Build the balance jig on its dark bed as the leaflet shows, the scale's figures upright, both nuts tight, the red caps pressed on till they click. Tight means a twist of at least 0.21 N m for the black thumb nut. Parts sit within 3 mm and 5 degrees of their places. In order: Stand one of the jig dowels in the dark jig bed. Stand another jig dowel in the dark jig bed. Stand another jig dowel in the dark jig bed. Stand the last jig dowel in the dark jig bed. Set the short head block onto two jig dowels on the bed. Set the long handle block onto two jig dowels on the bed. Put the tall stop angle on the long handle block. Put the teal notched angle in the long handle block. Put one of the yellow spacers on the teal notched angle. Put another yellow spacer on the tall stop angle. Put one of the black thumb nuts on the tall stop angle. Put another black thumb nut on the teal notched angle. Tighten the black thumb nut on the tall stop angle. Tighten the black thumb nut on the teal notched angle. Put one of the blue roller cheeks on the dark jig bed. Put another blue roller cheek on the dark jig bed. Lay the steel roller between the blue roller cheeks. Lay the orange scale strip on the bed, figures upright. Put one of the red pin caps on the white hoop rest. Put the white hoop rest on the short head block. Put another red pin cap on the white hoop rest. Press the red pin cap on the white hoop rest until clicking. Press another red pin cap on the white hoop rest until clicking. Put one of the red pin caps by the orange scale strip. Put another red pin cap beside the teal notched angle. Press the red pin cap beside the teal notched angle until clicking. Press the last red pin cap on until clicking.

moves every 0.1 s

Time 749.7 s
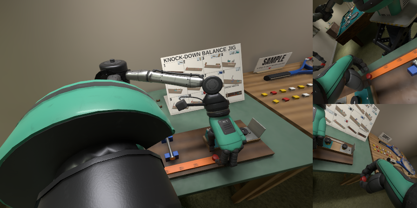C539 R589579271500600501530499595010t516533624i524557626m506559625r490541561l479540555e591543163 L535597294500600500475500597025t515473625i524433625m506433625r490460566l479461559e455542347 E566536

L501506501
L500507501
Rt500504499 L500508500
L500508500
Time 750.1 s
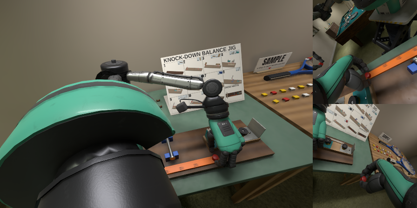C539 R589579271500600501530500595010t516533624i524557626m506559625r490541561l479540555e591543163 L535600294500600500476500597025t515473625i524433625m506433625r490460566l479461559e455543347 E566536

L500506500
L500504500
Lt499500500
hold
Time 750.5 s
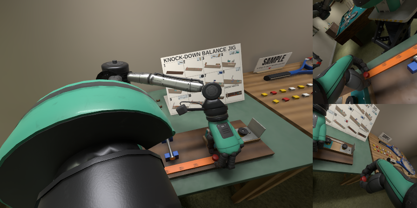C539 R589579271500600501530500595010t515533624i524557626m506559625r490541561l479540555e591543163 L535602294500600500476500597024t515473625i524433625m506433625r490460566l479461559e456544348 E566536

hold
Lt499494500i500505500m500505500
hold
Li500506500m500505500
Lt500495500i500505500m500506500
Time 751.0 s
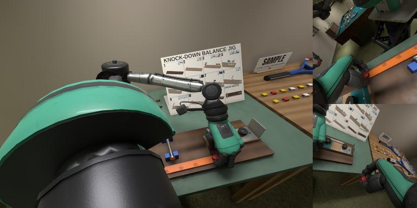C539 R589579271500600501530500595010t515533624i524557626m506559625r490541561l479540555e591543163 L535602294500600500476500597014t515467625i524439626m506438626r490460566l479461559e455543347 E566536

Lt500496499i500502499m500502499
Lt500495498i499502499m500502498r500500497l500500498
Lt500496498m500502498
Lt500495499i499503500m500504499r500500497l501500497
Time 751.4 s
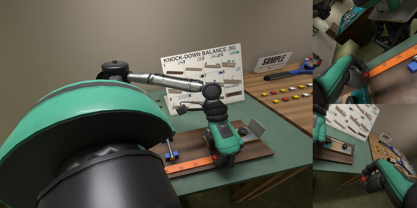C539 R589579271500600501530500595010t515533624i524557626m506559625r490541561l479540555e591543163 L535602294500600500476500597012t515466624i524439625m506438625r490460564l479461558e455544347 E566536

Lm500505499r500499498
Lr500499498l500499498
hold
Rt499504499
hold
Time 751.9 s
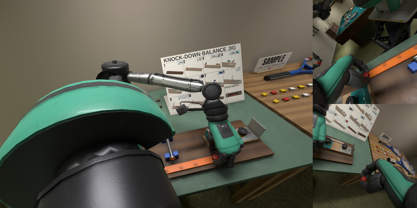C539 R589579271500600501530499595010t515533624i524557626m506559625r490541561l479540555e591543163 L535601294500600500476500597012t515466625i523440626m507438626r490459561l478460555e456544348 E566536

hold
Li500503499r500500499l500500499
Lt501494498
L500499500
L500498500
L500497500
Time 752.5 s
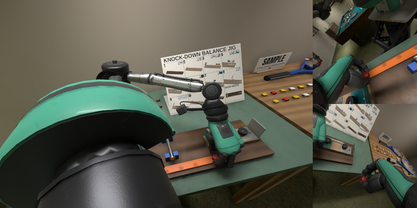C539 R589579271500600501530500595010t514533624i524557626m506559625r490541561l479540555e591543163 L535601294500600500476500597011t515466624i524440626m507438626r490459560l478460554e455544348 E566536

Lm499505498r500499499
Li499503499
Lt500494498m500502499l501499499
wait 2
Lt500497499i500502499m500501499
Lt500500501i500501500m499500500l500501501
Lt500501500i500499500m500499500
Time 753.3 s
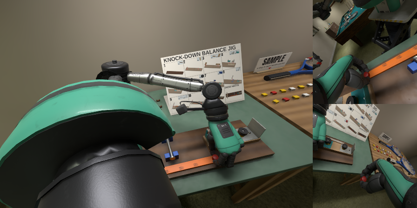C539 R589579271500600501530500595010t514533624i524557626m506559625r490541561l479540555e591543163 L535601294500600500476500597012t515466624i524439626m506440625r490458559l479459554e455543347 E566536

Lt500502500i500498500m500498500
Rt501504499 Lt500502499i500497500m500497500
Lt500503500i500497500m500497500
Lt500506500i500495500m500495500r500500502l500500502
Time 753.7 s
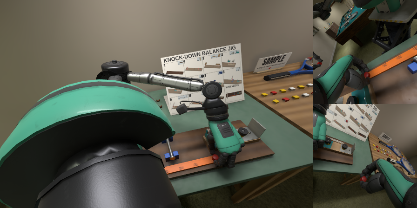C539 R589579271500600501530500595010t514533624i524557626m506559625r490541561l479540555e591543163 L535601294500600500476500597016t515468624i524437626m506437625r490458559l479460554e455543348 E566536

Lt500507500r500501504l500501503
Lr500501504l500501504
Lt499504500r500502503
Lr500501503
